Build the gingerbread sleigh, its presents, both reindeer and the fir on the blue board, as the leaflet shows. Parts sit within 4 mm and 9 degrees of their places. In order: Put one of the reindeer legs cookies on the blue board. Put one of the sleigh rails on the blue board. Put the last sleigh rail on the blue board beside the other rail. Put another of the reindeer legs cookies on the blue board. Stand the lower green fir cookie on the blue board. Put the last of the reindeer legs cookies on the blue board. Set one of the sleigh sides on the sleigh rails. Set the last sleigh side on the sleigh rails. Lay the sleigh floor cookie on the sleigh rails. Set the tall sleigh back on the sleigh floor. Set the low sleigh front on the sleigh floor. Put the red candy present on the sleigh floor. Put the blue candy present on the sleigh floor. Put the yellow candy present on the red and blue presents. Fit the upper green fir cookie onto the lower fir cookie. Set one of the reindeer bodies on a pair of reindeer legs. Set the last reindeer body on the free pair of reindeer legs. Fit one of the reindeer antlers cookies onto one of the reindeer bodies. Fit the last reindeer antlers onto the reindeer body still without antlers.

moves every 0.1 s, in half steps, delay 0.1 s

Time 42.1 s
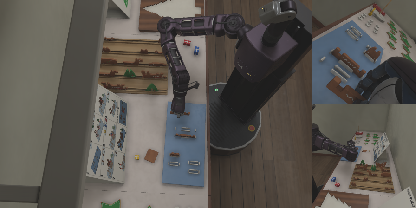C568 R526853378500600495489495401004t513531604i519547606m505548605r492536549l482534544e511806468

R530534436497502500500t501511497i499494498
R517528465t502513496i499493498m500495498
R509514487
Rt501511496i499493497
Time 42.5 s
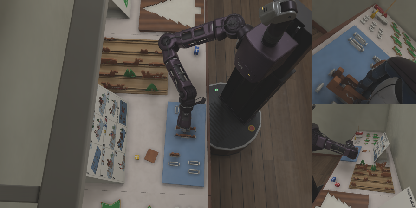C568 R533859363500600494488494401003t513531604i519547606m505548604r492536548l481535543e513812453

Rt501509497i499494498m500496499r500501499
Rt501506498i499495498m500497499
Rt501505498i499496498
Rt501504499i499497499m499498499r500499501l501499501
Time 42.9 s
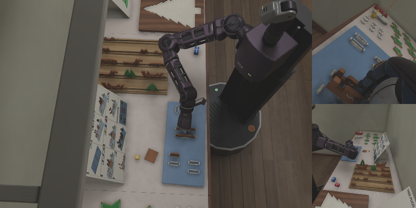C568 R533860363500600494488494401004t513531604i520547606m506548605r492536547l481535543e513813452

R502500501t501504499i500498499r500499502
Rt501507498i500496499m499497499
R502500501t501508498
Rr500500499
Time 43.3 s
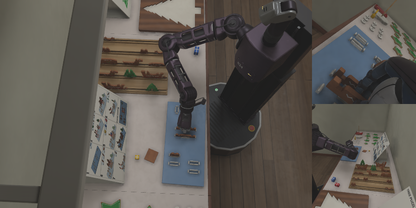C568 R533860363500600494488494401005t513530604i520547605m505548605r492536549l482534544e513813452

Rl500500499
Rt501505498
R503502500502502501500t501504499i499497499m500498499r500500501l500500501
R502504501503504503500t500503499i499498499m500499499r500499502
R503508503r500499503l500499502
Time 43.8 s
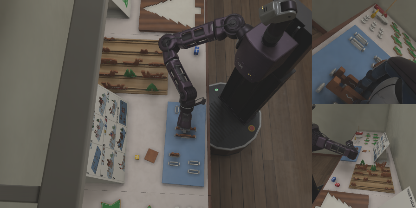C568 R533860363500600494487494401004t513530604i520547605m505548605r492536548l482534544e513813453

R503512503l500499502
R502516501502500501500t501506498i499497499m500498499
R502516501t501508498i499496499m500497499r500500499l500501500
R503512500t501509497i499495498m500496498l501501498
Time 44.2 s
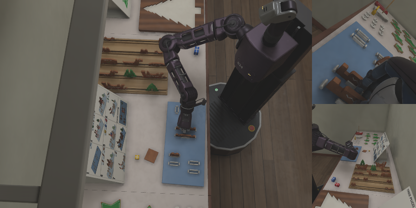C568 R533863364499600495486495401005t512530604i520547605m505548605r492535551l482533546e513814452

Rt501510497i499494498r500500498
Rt501509497r500501498
Ri499495499m500496499l500501498
Rt501506498i499496499m500497499l500500499
